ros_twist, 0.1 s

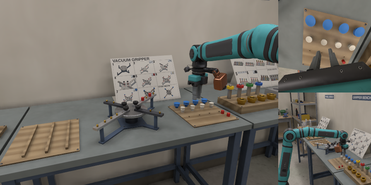R 729 -130 84, 0 1 -100, 35 -94 -1, 26. Camera -25 487 412, 89 -35 -30, -37 -93 -2

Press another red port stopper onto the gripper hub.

twist: {linear: {x: -0.141, y: -0.202, z: -0.050}, angular: {x: 0.00, y: 0.00, z: -0.26}}
gripper: {position: 0.026}
